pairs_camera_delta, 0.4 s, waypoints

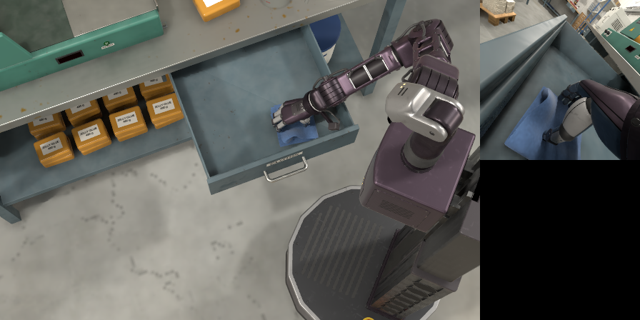R 143 -92 1965, 1 31 95, -99 14 -4, 59, tips 13 3 104, 18 75 105, 3 75 105, -11 75 102, -24 77 91. Camera 2571, -3 -31 -95

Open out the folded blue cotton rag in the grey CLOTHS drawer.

position x=+0 y=+0 z=+2 grip=-8 thumb thumb_x=+0 thumb_y=+7 thumb_z=+0 index index_x=+0 index_y=-6 index_z=+0 middle middle_x=+0 middle_y=-3 middle_z=+0 ring ring_x=+0 ring_y=-6 ring_z=+0 little little_x=+1 little_y=-7 little_z=+1
